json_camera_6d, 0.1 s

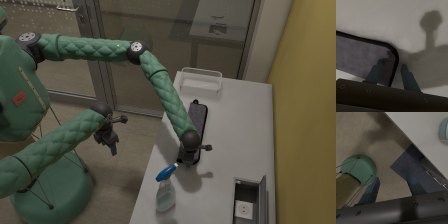R -245 148 1224, 0 68 73, 67 54 -50, 60. L 102 234 1419, 4 54 84, -21 83 -52, 45. Camera 1220, 0 -68 -73
{"right": {"position": [-0.245, 0.148, 1.224], "rotation": [0.739, -0.496, 0.456, 0.674, 0.541, -0.503], "gripper": 0.060}, "left": {"position": [0.102, 0.234, 1.419], "rotation": [0.977, 0.160, -0.144, -0.212, 0.826, -0.523], "gripper": 0.045}}

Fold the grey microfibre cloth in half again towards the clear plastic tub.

{"right": {"position": [-0.245, 0.148, 1.224], "rotation": [0.739, -0.496, 0.456, 0.674, 0.541, -0.503], "gripper": 0.060}, "left": {"position": [0.102, 0.235, 1.420], "rotation": [0.977, 0.160, -0.144, -0.212, 0.825, -0.523], "gripper": 0.045}}
